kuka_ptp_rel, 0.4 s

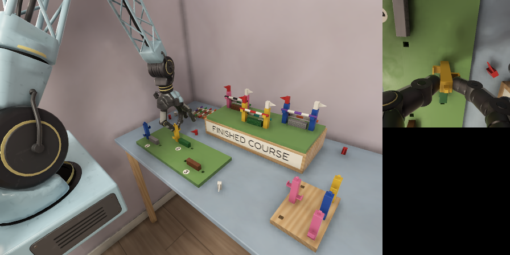R joints -30 34 -6 121 6 23 20, 575 235 106, 6 0 -100, 100 -1 6, 12, tips 0 -19 175, 30 97 176, 0 16 177, -30 95 176. Torso joints 500. Base. Camera 114 -432 544, 56 66 -50, 72 -69 -12

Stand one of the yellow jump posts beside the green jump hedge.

PTP_REL {A1 -0.11, A2 -0.35, A3 -0.08, A4 -0.02, A5 -0.05, A6 0.37, A7 0.08}
GRIP(15.3)
SET_thumb({thumb_x 0.0, thumb_y -5.4, thumb_z 1.2})
SET_middle({middle_x 0.0, middle_y 7.4, middle_z 1.6})
